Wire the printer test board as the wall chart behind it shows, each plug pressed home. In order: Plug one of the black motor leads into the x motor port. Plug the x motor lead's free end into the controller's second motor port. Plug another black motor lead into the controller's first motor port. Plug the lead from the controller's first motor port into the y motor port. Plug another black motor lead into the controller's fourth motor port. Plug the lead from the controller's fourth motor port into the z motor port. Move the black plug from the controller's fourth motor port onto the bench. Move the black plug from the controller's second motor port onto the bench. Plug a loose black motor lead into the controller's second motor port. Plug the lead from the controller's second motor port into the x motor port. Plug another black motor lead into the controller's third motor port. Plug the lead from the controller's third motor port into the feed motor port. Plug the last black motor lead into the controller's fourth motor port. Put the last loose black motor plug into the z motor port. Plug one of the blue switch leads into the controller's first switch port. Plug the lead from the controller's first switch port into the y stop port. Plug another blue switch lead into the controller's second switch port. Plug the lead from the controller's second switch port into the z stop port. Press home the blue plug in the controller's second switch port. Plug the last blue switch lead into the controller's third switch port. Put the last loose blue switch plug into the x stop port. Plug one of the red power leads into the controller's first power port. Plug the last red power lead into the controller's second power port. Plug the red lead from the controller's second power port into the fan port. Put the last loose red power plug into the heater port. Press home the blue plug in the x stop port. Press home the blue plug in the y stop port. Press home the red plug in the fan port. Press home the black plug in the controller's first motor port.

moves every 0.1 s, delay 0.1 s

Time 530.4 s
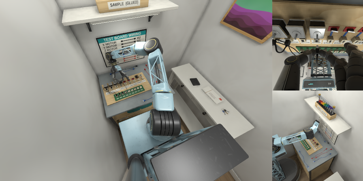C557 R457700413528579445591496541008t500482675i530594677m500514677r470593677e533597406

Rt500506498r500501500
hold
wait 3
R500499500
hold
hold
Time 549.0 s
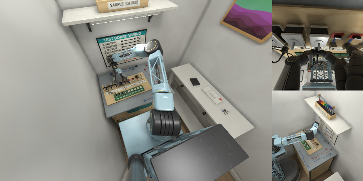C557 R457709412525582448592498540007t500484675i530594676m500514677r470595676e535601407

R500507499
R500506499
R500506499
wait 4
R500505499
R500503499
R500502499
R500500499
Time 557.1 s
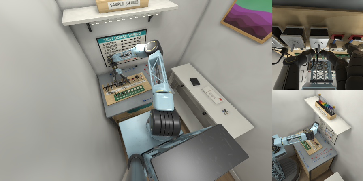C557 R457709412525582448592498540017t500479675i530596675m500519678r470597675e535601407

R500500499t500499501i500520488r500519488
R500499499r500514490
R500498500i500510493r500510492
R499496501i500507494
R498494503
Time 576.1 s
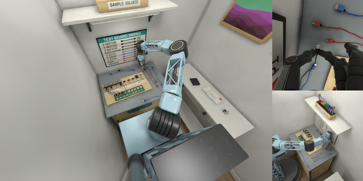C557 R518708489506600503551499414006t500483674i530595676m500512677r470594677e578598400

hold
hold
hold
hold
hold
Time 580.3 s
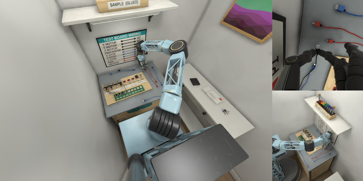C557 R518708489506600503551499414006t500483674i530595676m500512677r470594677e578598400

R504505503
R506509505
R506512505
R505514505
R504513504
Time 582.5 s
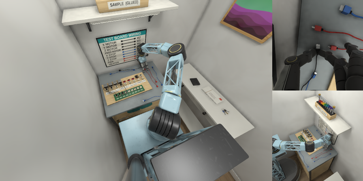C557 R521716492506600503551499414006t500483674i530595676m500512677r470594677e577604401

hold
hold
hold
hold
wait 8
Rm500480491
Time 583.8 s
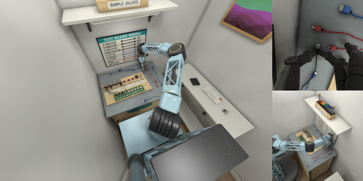C557 R521716492506600503551499414006t500483674i530595676m500512677r470594677e577604401

hold
hold
hold
hold
hold
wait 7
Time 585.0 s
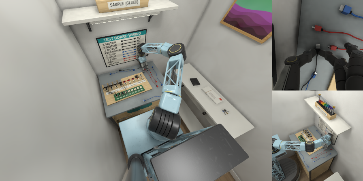C557 R521716492506600503551499414006t500484674i530595676m500513677r470594677e577604401

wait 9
Rt500511495m500482492
R500500499t500505498m500492497
R500501499t500499500m500500501
Rm500501500
R500502499t500499500
R500502499t500499500m500500499
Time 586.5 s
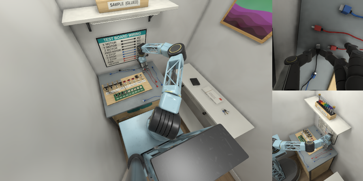C557 R521717492506600503551499414009t500482674i530595676m500515678r470594677e577604401

R500502499t500499500m500500499
R500502499t500499500
hold
hold
hold
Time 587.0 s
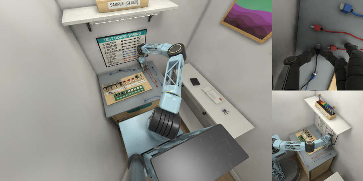C557 R521718491506600503551499414011t500481675i530595676m500515677r470594677e577604401

R500499499t500497500m500503500
R500498499
R501498499i500505497m500504500r500506497
R502499499i500516491m500504501r500517491
Rt500498501i500517491r500517490
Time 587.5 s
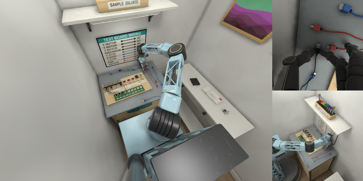C557 R521717491506600503551499414016t500478675i530596676m500518677r470596676e578604401

R501501500i500520487r500516489
Ri500515489m500502500r500513490
Ri500511492r500511491
Rt500499500m500501500r500508494
Ri500502498
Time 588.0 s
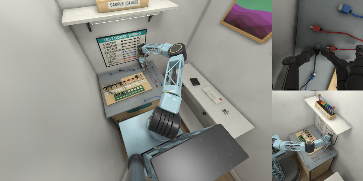C557 R522717491506600503551499414022t500477676i530622659m500522678r470620661e578604401

Ri500501499
hold
Rt500501500m500499500
R500500501t500503499i500499501m500495499
Rt500501500i500499500m500499500
R500500501t500503500i500500499m500497500
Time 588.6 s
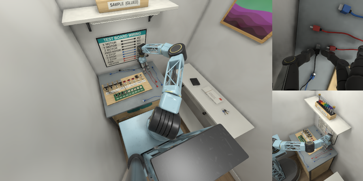C557 R522717491506600503551499414019t500477675i530624657m500520677r470624657e578604401

Rt500503501i500501499m500497501
Rt500504501m500496501
R500500500t500504500m500496500
Rt500505500m500494500
Rt500504498i500499501m500493497
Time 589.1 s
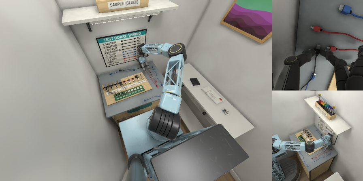C557 R522717491506600503551499414013t500480676i530625656m500517679r470624657e578604401

Rt500510496i500495505m500483493r500496503
Rt500516492i500493506m500475487r500492506
Ri500493506m500475487r500493506
R500500500t500517493i500492506m500474487r500492506
Ri500492506r500492506
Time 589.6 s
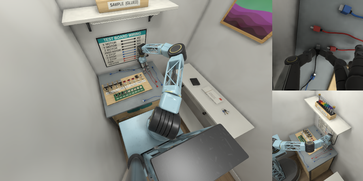C557 R522718491506600503551499414009t500483675i530619662m500515678r470618662e578604401

Ri500492506m500474488r500492506
R500500500i500492505r500492505
Ri500492505r500493504
R501500501i500493504r500496502
Ri500493504r500495503
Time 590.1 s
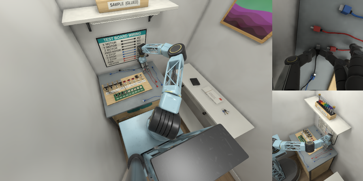C557 R522718492506600503551499414009t500483675i530606671m500515678r470605671e578604401

R501498500r500494503
R500494500
R500488499i500497501
R499484497r500497501
R497481495i500498501r500497501
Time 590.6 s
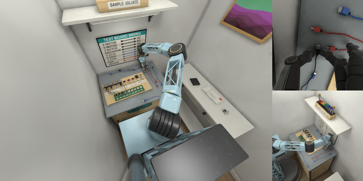C557 R522715492506600503551499414009t500483675i530599675m500515678r470598675e578603401

R495481494i500497501r500497501
R495484495
R496489496
R498494498
hold
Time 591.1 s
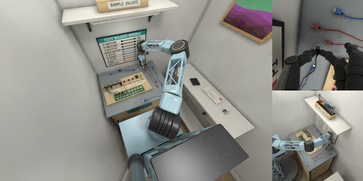C557 R520707489506600503551499414009t500483675i530595676m500515678r470595676e579597399

hold
hold
R497497499501499498500
R495493498502498495500e494492500
R490487495504495492500
R488484492505493490500
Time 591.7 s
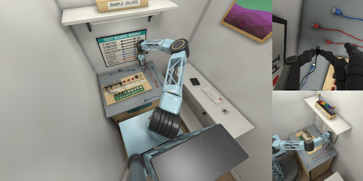C557 R519705488511599505553499415009t500483675i530595676m500515678r470595676e577594399

R485481490506493488500
R485480490506493488500
R483479490506493488500
R485479491506493488500
R484480490506493488500
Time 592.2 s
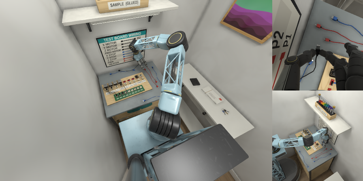C557 R513696484527595517562496422009t500483675i530595676m500515678r470595676e568582398

R484480489506493488500
R484478488506493489500
R483474486507492490500
R482473484508491491500
R480472483509491492500e486473488
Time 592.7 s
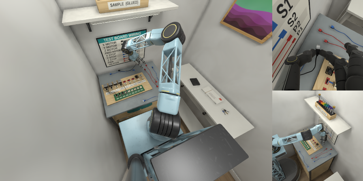C557 R504683478542584535572492431009t500483675i530595676m500515678r470595676e555566394

R480470481509491493500
R481468479509491493500
R482467479509491492500
R481467481509491492500
R481467482508491493500
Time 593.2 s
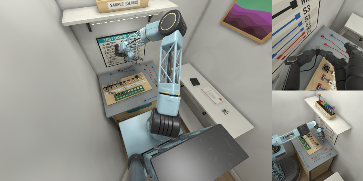C557 R495668470545572553581493442009t500483675i530595676m500515678r470595676e549554388

R483466482508492493500e488477483
R484465481507493494500
R485465481507495496500
R487462480507496497500
R488461479506495497500
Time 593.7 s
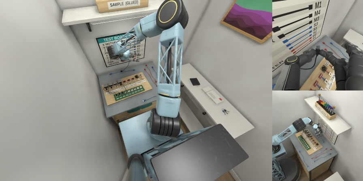C557 R486650460543559569588491453009t500483675i530595676m500515678r470595676e543540378

R490463478506495496500e496476476
R493467477506496496500
R496475478504498498500
R499481479502500499500
R502489482
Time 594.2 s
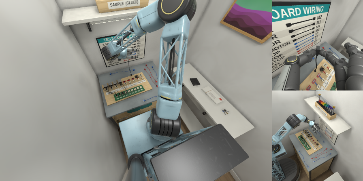C557 R481632449540549577591491459009t500483675i530595676m500515678r470595676e540528365

R502493486
R502496492
R501499497500501500500
hold
hold
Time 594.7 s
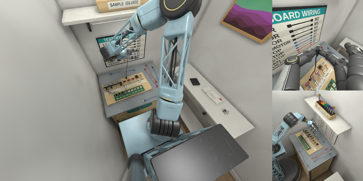C557 R482629443541548577590491458009t500483675i530595676m500515678r470595676e540524360

hold
hold
hold
hold
hold
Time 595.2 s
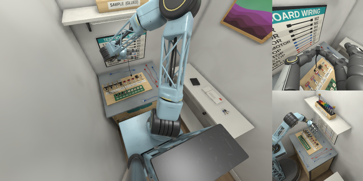C557 R482629443541548577590491458009t500483675i530595676m500515678r470595676e540524360

Rt500515494m500473487
hold
hold
hold
hold
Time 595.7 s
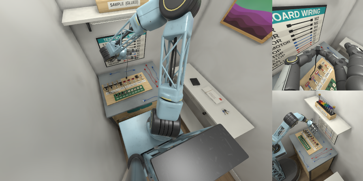C557 R482629443541548577590491458009t500483675i530595676m500515678r470595676e540524361

hold
hold
hold
hold
hold
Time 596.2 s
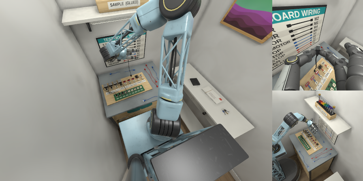C557 R482629443541548577590491458009t500483675i530595676m500515678r470595676e540524361

hold
hold
hold
hold
hold
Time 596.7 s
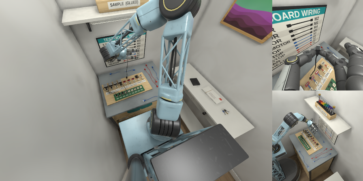C557 R482629443541548577590491458009t500483675i530595676m500515678r470595676e540524361

hold
hold
hold
hold
hold
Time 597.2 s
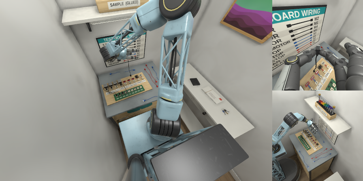C557 R482629443541548577590491458009t500483675i530595676m500515678r470595676e540524361

hold
hold
hold
hold
hold
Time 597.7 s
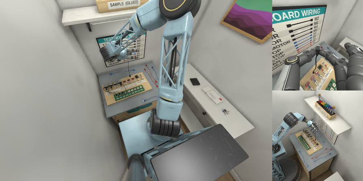C557 R482629443541548577590491458009t500483675i530595676m500515678r470595676e540524361

hold
hold
hold
hold
hold
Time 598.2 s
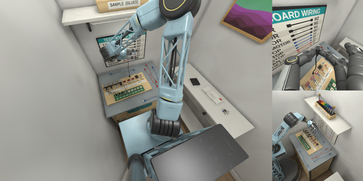C557 R482629443541548577590491458009t500483675i530595676m500515678r470595676e540524361

hold
hold
hold
hold
hold
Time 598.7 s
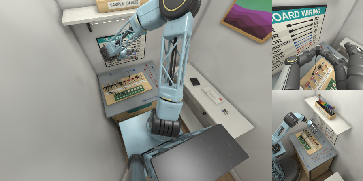C557 R482629443541548577590491458009t500483675i530595676m500515678r470595676e540524361

hold
hold
hold
hold
hold
R501497493500501500500
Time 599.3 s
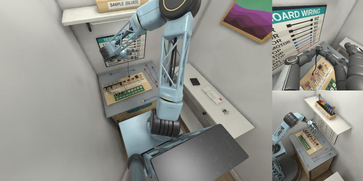C557 R482629443541548577590491458009t500483675i530595676m500515678r470595676e540524361

R502495484500502500500
R505491472499504500500e500489486
R507489464498506500500
R508491461498507501500
R508494460498507501500
